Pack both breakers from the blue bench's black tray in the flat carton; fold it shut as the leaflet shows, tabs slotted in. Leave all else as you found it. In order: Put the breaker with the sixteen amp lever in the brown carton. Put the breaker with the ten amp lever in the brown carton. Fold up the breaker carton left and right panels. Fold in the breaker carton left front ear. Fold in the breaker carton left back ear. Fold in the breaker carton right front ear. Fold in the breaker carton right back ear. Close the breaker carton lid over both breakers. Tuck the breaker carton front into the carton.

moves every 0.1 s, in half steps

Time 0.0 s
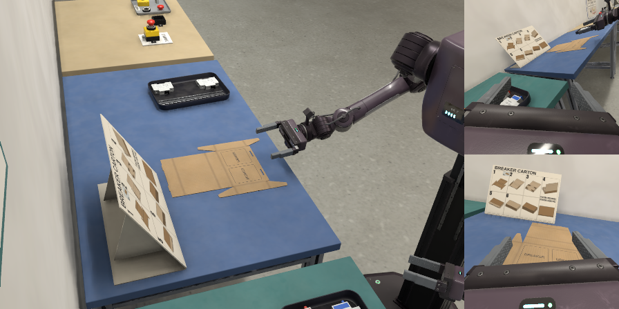C537 R535734576408506462462479590110e663687615 L617733449412507547545542578110e735710462

R502498500 L502498500
R502492500 L502494500
R502480500e500482500 L502480500e500482500
R502464502e500466500 L502464502e500464500
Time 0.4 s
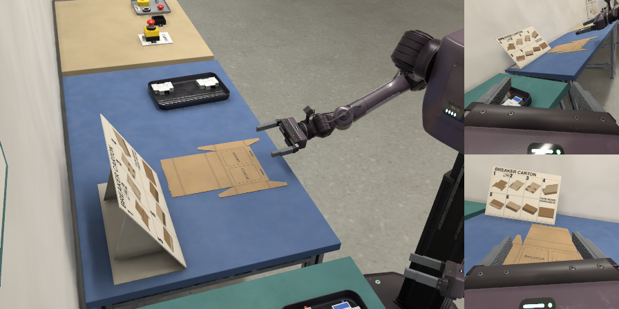C537 R535731576408507462462479590110e663686616 L617729449412507547545542578110e735709462

R502458502e500458500 L502458502e500458500
R502464500e498462498 L502466500e500460500
R502478500e498476498 L502478500e498474500
hold
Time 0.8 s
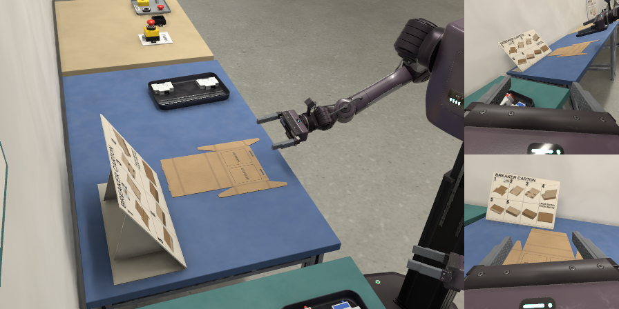C537 R535725576408507462462479590110e663678615 L617723449412508547545542578110e735701462

hold
hold
hold
hold
R505498486502500496500 L502484500
